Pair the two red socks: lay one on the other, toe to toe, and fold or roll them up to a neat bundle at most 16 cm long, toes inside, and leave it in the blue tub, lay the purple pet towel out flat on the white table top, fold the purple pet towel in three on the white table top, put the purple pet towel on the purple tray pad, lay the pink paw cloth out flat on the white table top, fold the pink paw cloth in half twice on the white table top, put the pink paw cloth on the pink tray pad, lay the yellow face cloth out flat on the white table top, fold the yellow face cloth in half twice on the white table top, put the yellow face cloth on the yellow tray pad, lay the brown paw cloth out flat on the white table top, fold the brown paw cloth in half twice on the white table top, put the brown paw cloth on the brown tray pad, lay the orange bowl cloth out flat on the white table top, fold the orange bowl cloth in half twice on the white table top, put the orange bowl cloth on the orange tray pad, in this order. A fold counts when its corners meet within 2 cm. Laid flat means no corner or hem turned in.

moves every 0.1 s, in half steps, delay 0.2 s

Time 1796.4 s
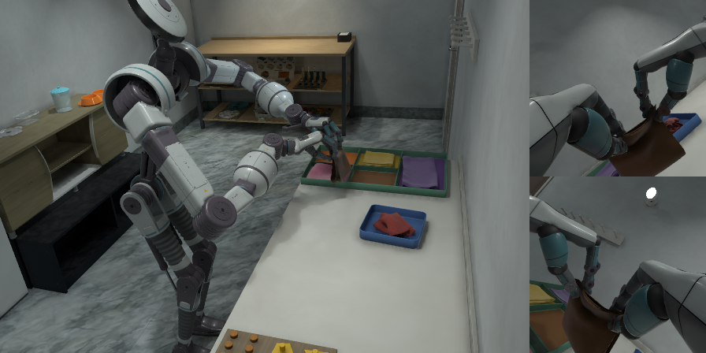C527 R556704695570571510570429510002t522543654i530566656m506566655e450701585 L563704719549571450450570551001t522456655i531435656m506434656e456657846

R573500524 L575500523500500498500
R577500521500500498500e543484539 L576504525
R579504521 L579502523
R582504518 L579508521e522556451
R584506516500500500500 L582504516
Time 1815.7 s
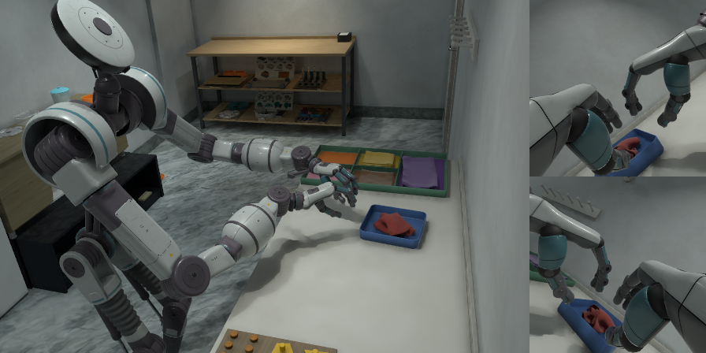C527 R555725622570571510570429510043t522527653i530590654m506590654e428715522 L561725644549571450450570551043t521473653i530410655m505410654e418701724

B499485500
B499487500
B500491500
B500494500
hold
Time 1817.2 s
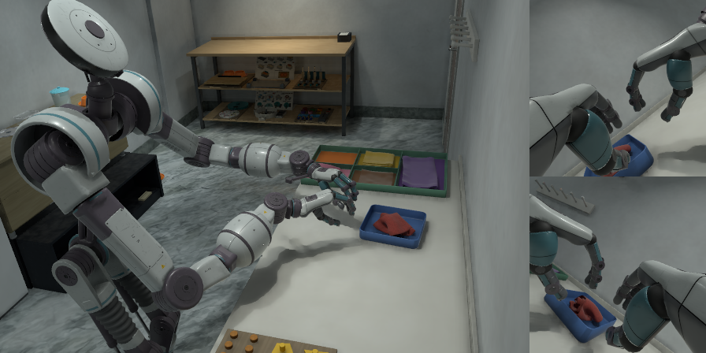C527 R552724607568573508572431508044t522526653i530590654m506591654e425715509 L559725636549571450450570551043t521473653i530410655m505410654e416701716

R491488402500508512500t500498500i500501500m500501500
R491486400500510512500e488482431
R491488400500510512500i500502500m500501500
R491488402500510512500t500499500i500501500m500501500e486480433
R491484402500510512500t500499500i500501500m500501500
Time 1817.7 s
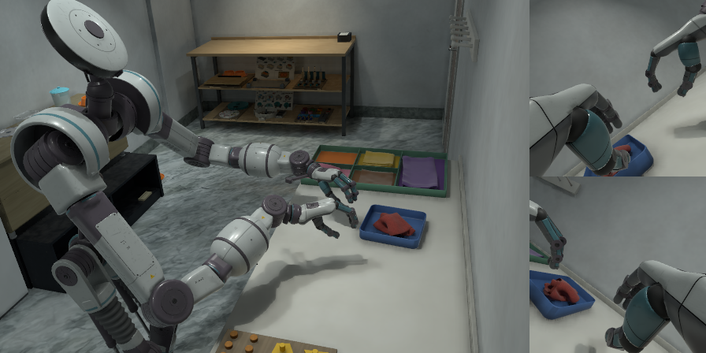C527 R549721581561579503579439502047t521524653i530592654m506592654e421711491 L559726636549571450450570551043t521473653i530410655m505410654e416701716

R491486400500510514500m500501500
R491488400500510514500t500498500i500501500m500502500e483472438
R491486400500510512500m500501500
R491488400500510512500i500502500m500501500e483470440
R491494400500510512500m500501500
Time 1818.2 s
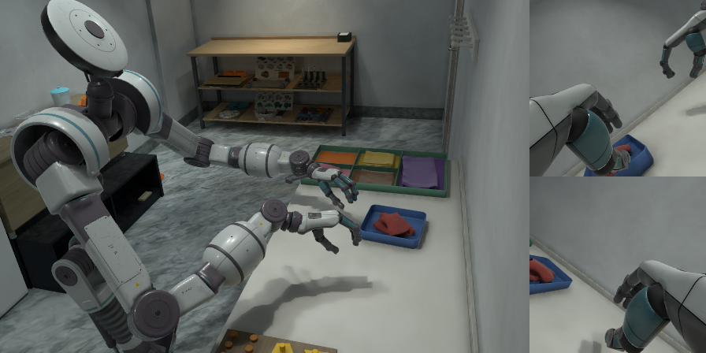C527 R547718558553585500585447495050t521523653i530593654m506594654e417707477 L559725636549571450450570551043t521473653i530410655m505410654e416701716

R493492400500510512500t500499500e482468444
R493490400500510512500m500501500
R491492400498510513500t500498500i500501500m500501500
R491498400500510514500m500501500e479466451
R493496400500510512500i500501500m500501500
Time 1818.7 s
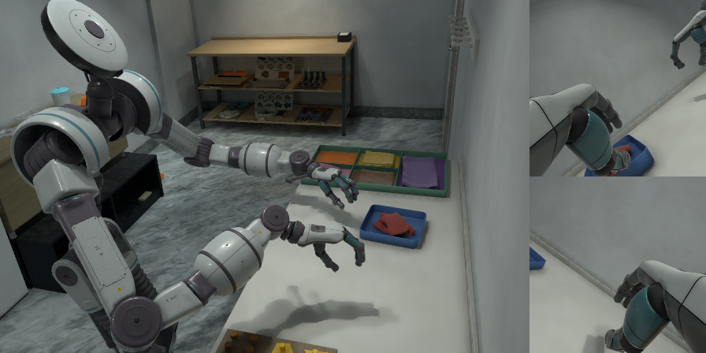C527 R544716528542591495590457487053t521521653i530595654m506595654e410697460 L559725636549571450450570551043t521473653i530410655m505410654e416701716

R492496398502512510500
R491502400504512510500t500499500i500501500m500501500e474470456
R493500400504512510500
R492496398504512510500i500501500m500501500
R493500400504514510500
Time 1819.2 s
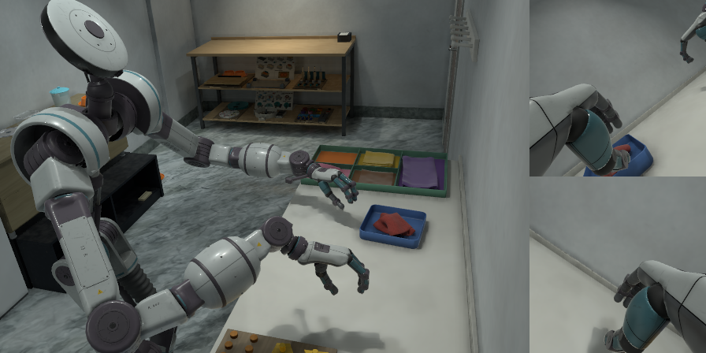C527 R541716502533594493591467476056t521520653i530596654m506596654e403689447 L559725636549571450450570551043t521473653i530410655m505410654e416701716

R493500400503514508500t500499500i500501500m500501500e476470466
R491500400503512508500
R490498398504512510500m500501500
R490500398504512510500
R492500398504514510500t501499500i500501500m500501500e481470475
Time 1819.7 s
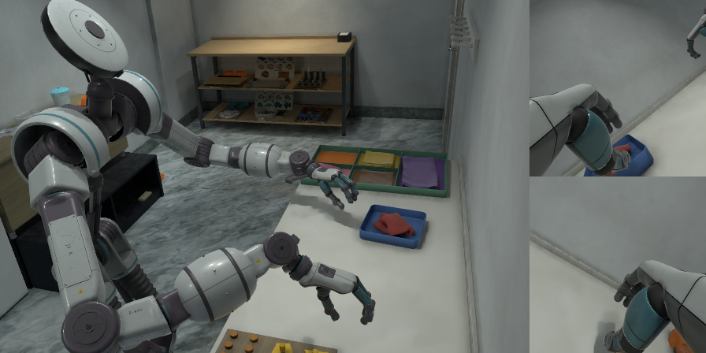C527 R539716475524597494590475465058t521519653i530597654m506597655e397682439 L559725636549571450450570551043t521473653i530410655m505410654e416701716

R493500400503514508500
R492502398503512508500t500498500i500501500
R490506398504512510500t500499500
R492502396503512508500t500499500i500501500m500501500
R495502399503512508500e495474485
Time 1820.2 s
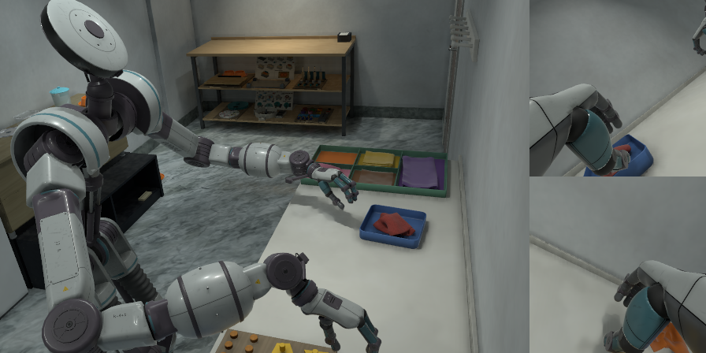C527 R536716448516599495587484454060t521518653i530598654m506598655e393675433 L559726636549571450450570551043t521473653i530410655m505410654e416701716

R492502398503514508500t500499500
R494502397503514508500
R492506398504512510500t500499500i500501500m500501500
R494504397504512510500
R495504399503512508500t500499500
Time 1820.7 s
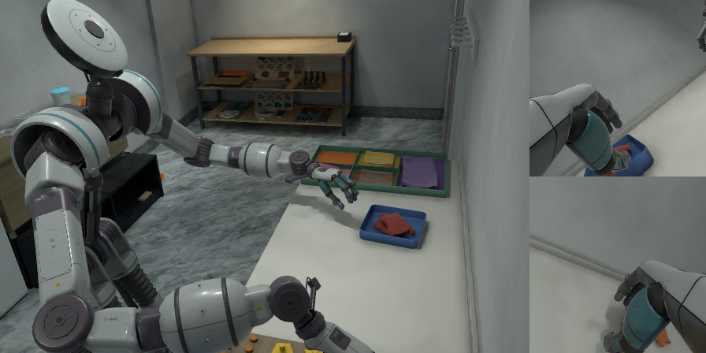C527 R534718421508600498582492444062t521517653i530599654m506599655e393670430 L559725636549571450450570551043t521473653i530410655m505410654e416701716

R494508406501512508500e516484497
R495508412501512506500
R496506430501510506500
R497502450501506504500
R499500474
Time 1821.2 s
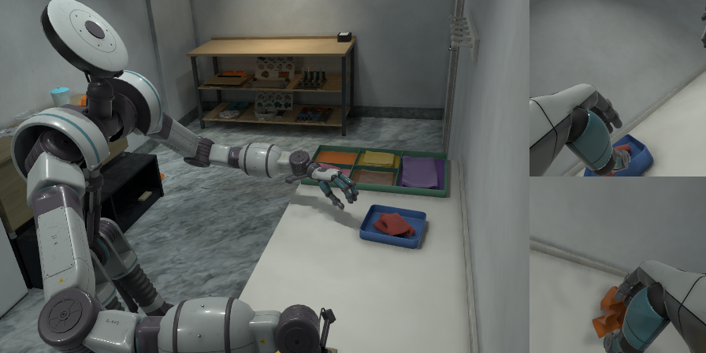C527 R532719398500600501576500435063t521516653i530599654m506600655e397666430 L559725636549571450450570551043t521473653i530410655m505410654e416701716

hold
hold
R500500500
R500502500
R502506500500496500500
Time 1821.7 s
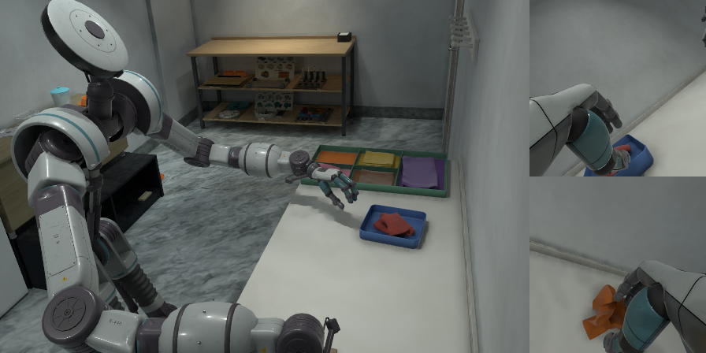C527 R532719394500600500576500435063t521516653i530599654m506600655e399666431 L559725636549571450450570551043t521473653i530410655m505410654e416701716

R504512501500488500500t500502500i499499500m500498500
R506520501500482500500t500504500i499498500m500499500
R508526501500476498500t500502500i500499500m500499500
R509532503500472498500t500503500i500498500m500499500
R509534505500470498500t501509499i500494499m500496499
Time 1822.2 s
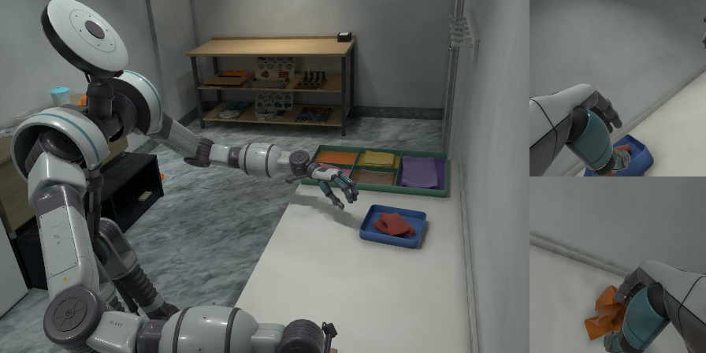C527 R534723394500600500583500445059t521519653i530598654m506599655e399667431 L559725636549571450450570551043t521473653i530410655m505410654e416701716

R507536505500470498500t500502500i500497500m500497500
R507536503500470498500t500504500i500497500m500498500
R507536503500470500500t500512499i500492500m500495500
R504538501500470500500t500501500i500498500m500498500
R502540500500470498500t499500500i500499500
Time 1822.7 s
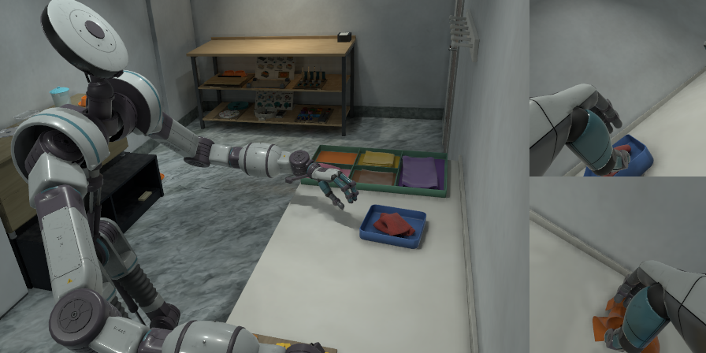C527 R536733395501600499595499470047t522526653i530592654m506595654e401669433 L559725636549571450450570551043t521473653i530410655m505410654e416701716

R502542500502472498500t499495501m500498501
R500542500502482500500m500498500
R500542500500494500500m500499500
R500544502i500499501m500499500
R500540500m500499500e510508510
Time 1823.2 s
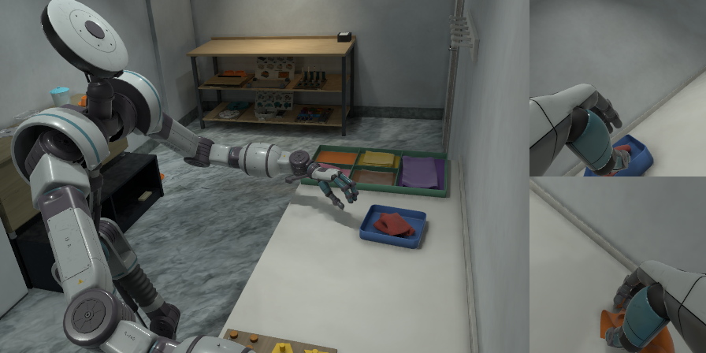C527 R536742395501600500599499488046t521525653i530591654m506591655e405672437 L559725636549571450450570551043t521473653i530410655m505410654e416701716

R500532500i500499500
R500522500
R500514500
hold
R500510500
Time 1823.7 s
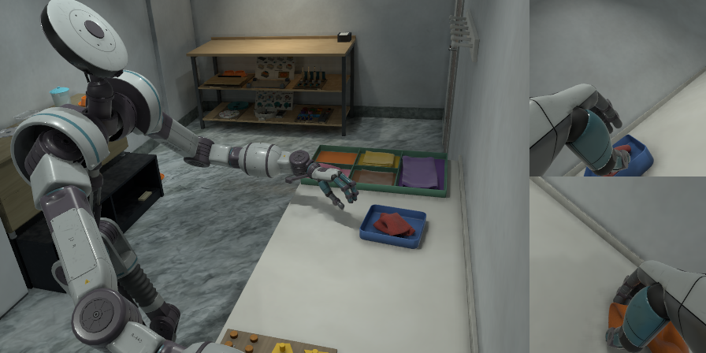C527 R536750396501600500599499488045t521525653i530590654m506590654e408674440 L559725636549571450450570551043t521473653i530410655m505410654e416701716

Rt501501500
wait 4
Rt501503500i500498500m500497500
Rt501510498i500494499m500497499
Rt502521495i500487497m500493498
Rt503529493i500484496m500492498
Rt503526493i500485496m500491498
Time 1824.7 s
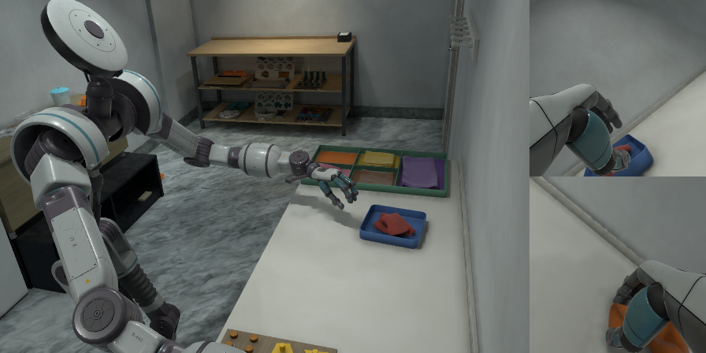C527 R536750396501600500599499488042t521526653i530588654m506589654e408674440 L559725636549571450450570551043t521473653i530410655m505410654e416701716

Ri500490498m500493499
Rt500504500i500495500m500495500
Rt499497502i500499501m500498501
Rt499495503
Rt499494503i500500501m500499502
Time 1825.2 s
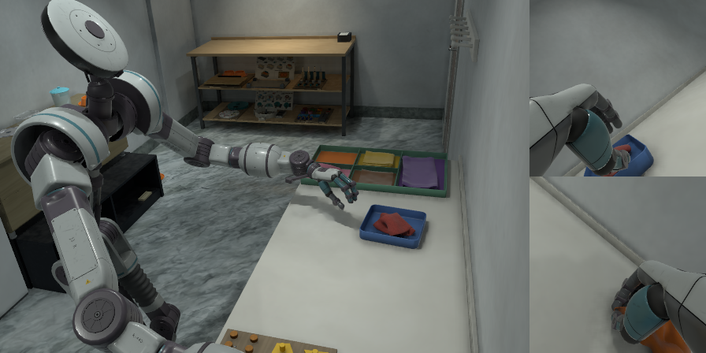C527 R536751396501600500599499488003t524552648i530573652m506578652e408675440 L559725636549571450450570551043t521473653i530410655m505410654e416701716

Rt499495502i500501501
Rt499496502
Rt500503500i500497500m500498500
Rt500507499i500495499m500497500
Rt501515495i500489497m500494498
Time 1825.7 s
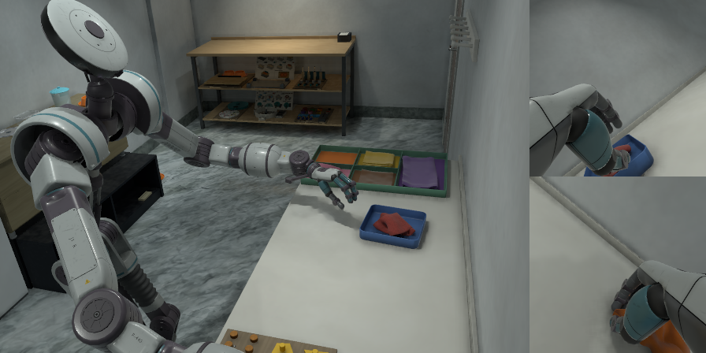C527 R536750396502600500599498488008t522546651i530573653m506576653e408675440 L559725636549571450450570551043t521473653i530410655m505410654e416701716

Rt502520492i499487495m500492498
Rt503521491i499486494m500492497
Rt503521491i499485494
Rt503522491m501494498
hold
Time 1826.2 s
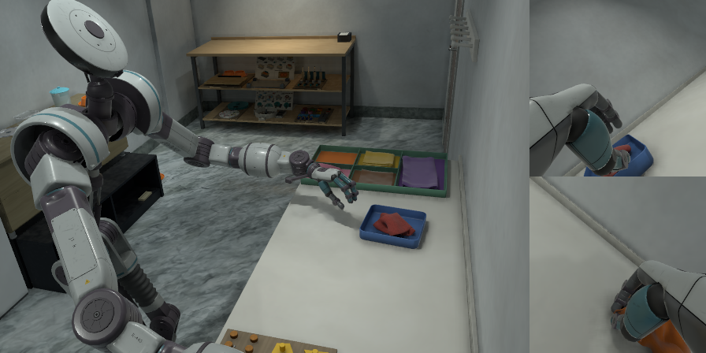C527 R536750396501600500599499488000t522550650i529570653m505570652e408675440 L559725636549571450450570551043t521473653i530410655m505410654e416701716

Ri500484494
Rt503523491m500494498
Ri500483494
Rm500493498
Ri500482493
Rt503524489m501492497
Rt503525489i500482493
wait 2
R498498498i500482493
R498488498
R498474498m500492497
R500464500t503526489i500482492
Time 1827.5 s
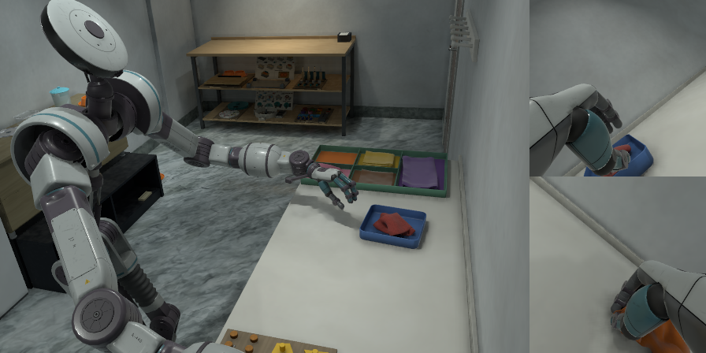C527 R536750396501600500599499488000t522550651i529569654m506569653e407675439 L559725636549571450450570551043t521473653i530410655m505410654e416701716

R500458500
R500454500
R500452500
R500454500i498481492
R500458500
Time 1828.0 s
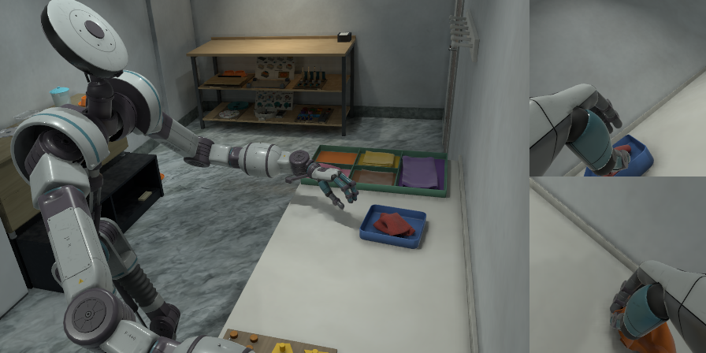C527 R536739395501600500599499488000t523550652i531569654m506568653e404671436 L559725636549571450450570551043t521473653i530410655m505410654e416701716

R500462500
R500470502
R500478500
R500488500t504527488
hold
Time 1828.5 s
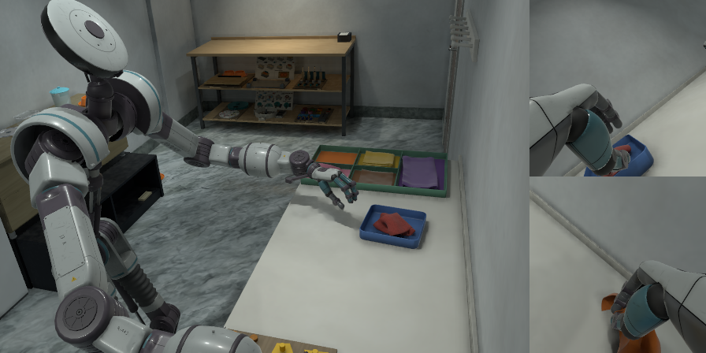C527 R536729396501600500599499488000t521550652i528569654m506567653e403668433 L559725636549571450450570551043t521473653i530410655m505410654e416701716

hold
hold
hold
hold
R499486496
R501468492
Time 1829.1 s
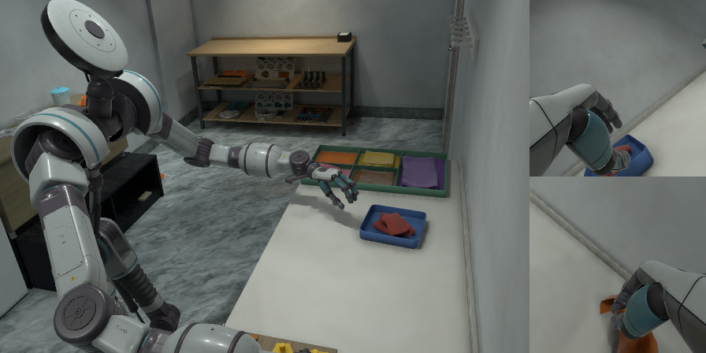C527 R536728396501600500599499488000t522550652i528569654m506567653e403668433 L559725636549571450450570551043t521473653i530410655m505410654e416701716

R502446487e502472489
R502434486
R504422485 L500498500
R504420489 L500498500
R505418491 L500494500
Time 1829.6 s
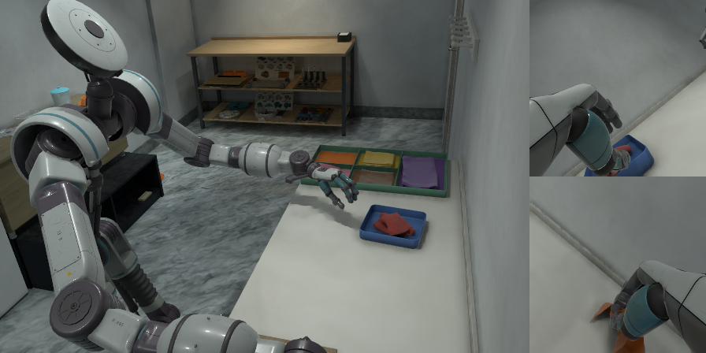C527 R537714393501600500599499488000t522550652i528569654m506567653e403661431 L559725636549571450450570551043t521473653i530410655m505410654e416701716

R503418491 L500494500
R501418494 L500494500
R501416496 L500494500
R502414500e504464489 L500492500492500503500
R500414502500500498500 L500490500487500508500
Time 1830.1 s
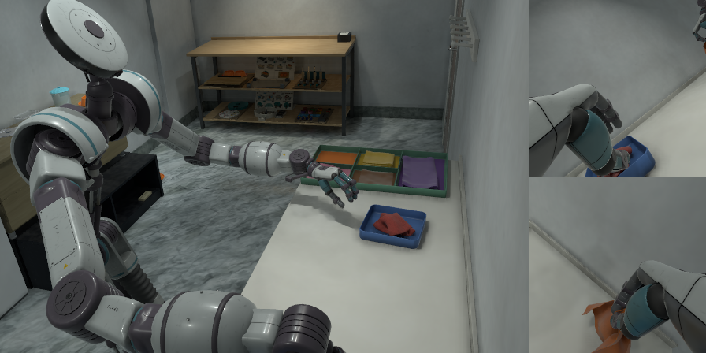C527 R537692391501600500599499488000t522550652i528569654m506567653e405653429 L559723636549571450450570551043t521473653i530410655m505410654e416700717

R499412506500498498500 L498488498484500511500
R502404510501498496500 L500478498482500511500i500501500m500501500
R502404512501498496500 L497480494480500512500
R503408516 L499480492480500512500
R503410520500498498500 L498476488482502511500
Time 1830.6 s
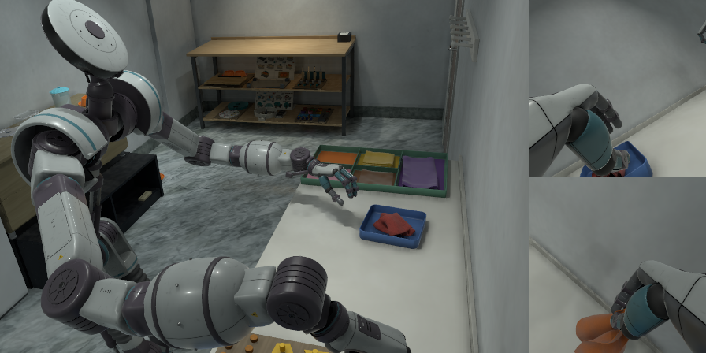C527 R538671392504600500599496489000t522550652i528569654m506567653e406647427 L558720635544568441445572542042t521473653i530411655m505410654e416701717

R504414522499498496500e506466497 L498476486482502511500
R502420524499498496500 L496476487482500511500
R501426526499498496500 L493476485480500512500
R503440530 L493480485480500512500
R505448530500496498500 L495484483480500512500i500501500
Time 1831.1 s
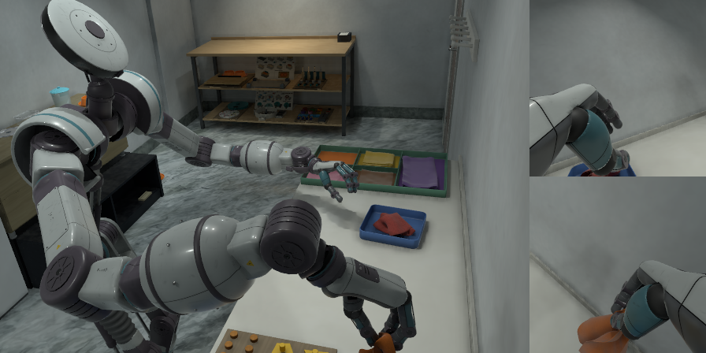C527 R538647399507600499599492491000t522550652i528569654m506567653e408638426 L557712631536560428436572528042t521473653i530411655m506411654e417701716

R506456535499494496500 L495484481480500512500t500499500
R506462544501492496500 L492488477478500512500e495520481
R505464554502492498500 L489488473476500512500
R507464562502492498500 L489486469476500514500m500501500
R509468574499490496500m500493497 L488484466476500514500
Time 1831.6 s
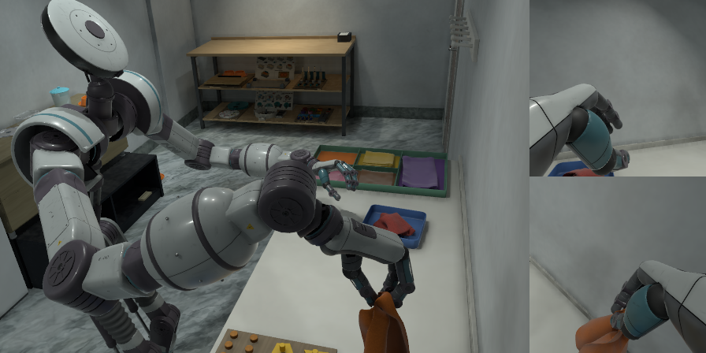C527 R540635409510599500599490496000t522550652i528569654m506567653e410635427 L555708625530548417429568514041t521472653i530412655m506411654e416705712

R509474574500490498500 L488488466478500512500
R506486548 L492496477487500508500
R503494516502498500500
L500498498
hold
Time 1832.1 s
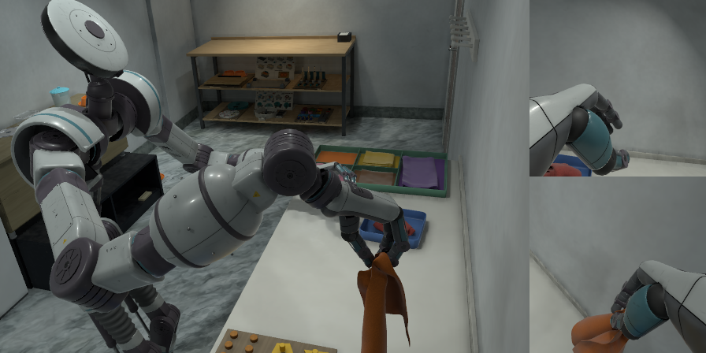C527 R542629423512599500599488502000t521550652i528569654m505567653e412635428 L553705618526538411423563505040t521472653i530412655m506412654e415707710

hold
hold
hold
L500500502
R500500500
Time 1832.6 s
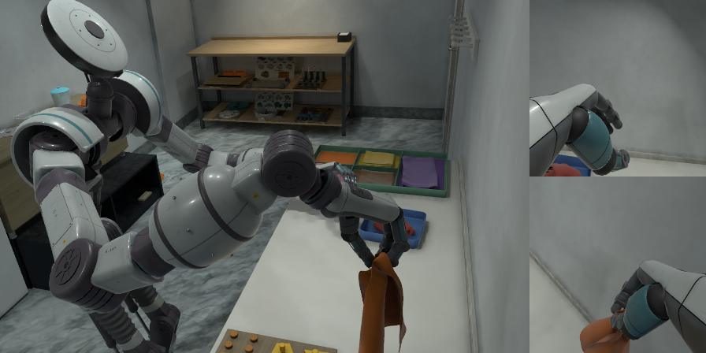C527 R541629423512599501599488502000t521550652i528569654m505567653e412635428 L552705618526538411423563505040t521472653i530412655m506412654e415707710

hold
hold
R503488538500496498500e500496500 L495496483489500506500
R507478576499492496500 L488492466480500512500
R509474598499492496500 L482490456476502514500
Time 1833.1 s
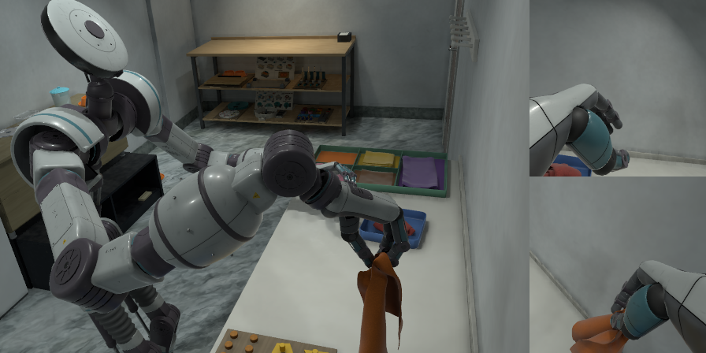C527 R542629425512599501599487503000t521550652i528569654m505567653e412635428 L552705617525536410422562503040t521472653i530412655m506412654e415708709

R509480598500492498500 L483492460478500512500
R511482598502490498500 L485494460478500512500e488532466
R512482593502490498500 L485496458476500514500t500499500i500501500m500501500
R511484589502492498500 L487496460476500514500t500497500i500503500
R509482590501490496500e525496516 L485496462476500514500t500499500i500501500
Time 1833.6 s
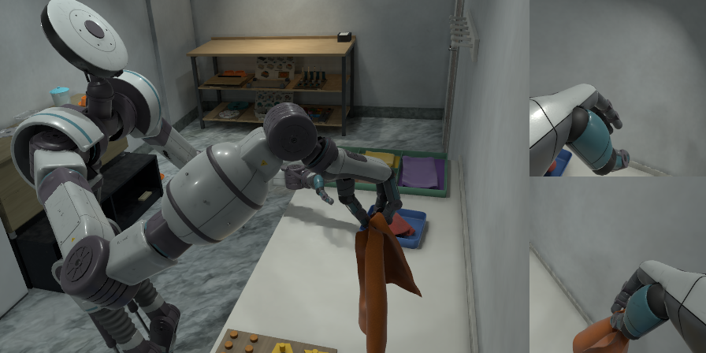C527 R544623450515599502598485511000t522550652i528569654m505567653e418636431 L548702606521519404415551491040t521472653i530412655m506412654e412714702

R507484586502490498500 L486500466478500512500
R506484582500488498500 L489500469480500512500
R506486582500488498500 L491502469480500512500
R508486582502488498500 L491500471482500511500
R506486582502488500500 L489502471482500511500
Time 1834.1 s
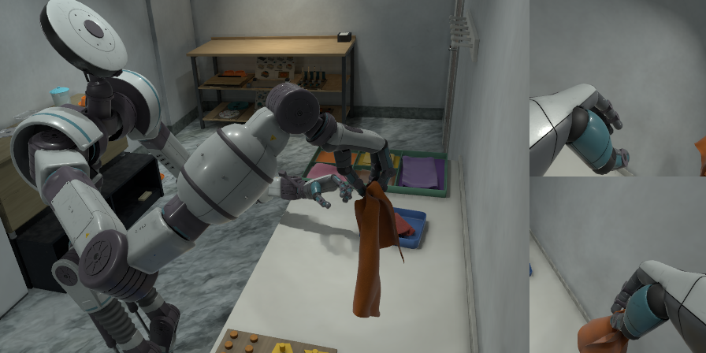C527 R546619473517598503596482520000t522550652i528569654m505566653e425636436 L544701597520502402409538483038t521471653i530413655m506413654e409721693

R504486581502488500500 L489500473482500511500
R502488583502488500500 L489502471482500511500
R502488583502488500500e530494523 L489500473482500511500
R502490583500488498500 L491502473482500511500
R502488583500488498500 L492502475482500511500
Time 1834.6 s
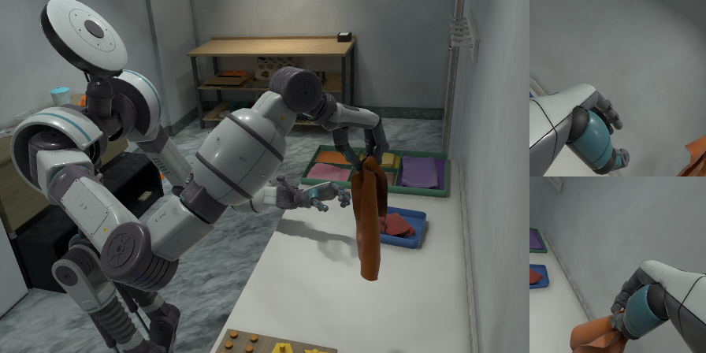C527 R547616495517598506594481530000t522550652i528569654m505566653e433636442 L542701589520488403406525477038t521471653i530413655m506413654e405726685

R500490583502488500500 L490502475482502511500t500499500
R500492583502488500500 L490502475482502511500
R502492583502488498500 L492502475481500509500
R502492583502488498500 L492502475481500509500
R502494579500488498500 L492502477482500511500
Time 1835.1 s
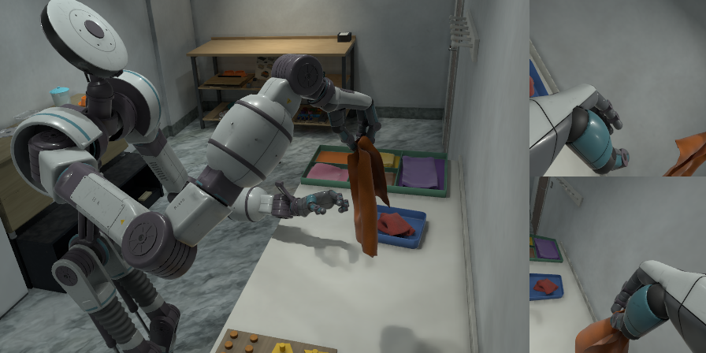C527 R548613517518598509590480540000t522550652i528569654m505566653e442635450 L539700583521474406404512475037t521471653i530413655m506413654e402731675

R500494571500490500500e527490528 L493500483484500511500i500501500m500501500
R500494559502492500500 L494502487487500508500
R499496543502494498500 L496502490491500506500
R498500523
hold
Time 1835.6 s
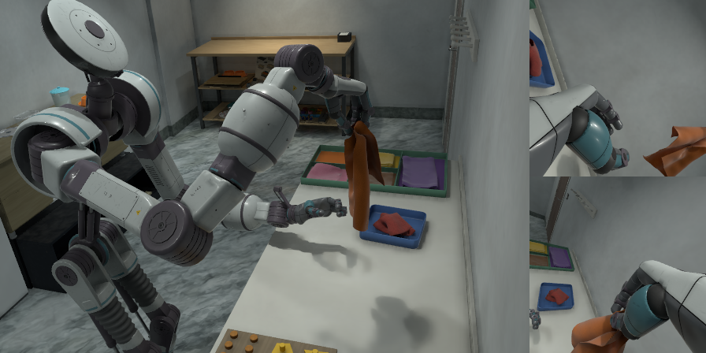C527 R548612534518598510586479547000t522550652i528569654m505566653e448634457 L538700579524463410403501474036t521471653i530414655m506414654e398734667

R500500498 L500500500
hold
hold
hold
hold
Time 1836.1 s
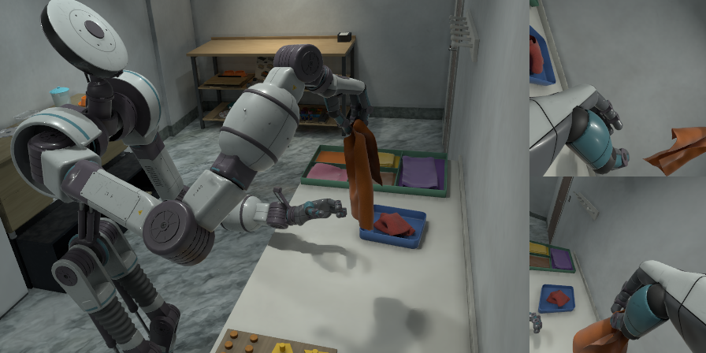C527 R548612535519598511585479547000t522550652i528569654m505566653e448634458 L538700578524463410403500474036t521471653i530414655m506414654e398734667

hold
hold
hold
hold
hold
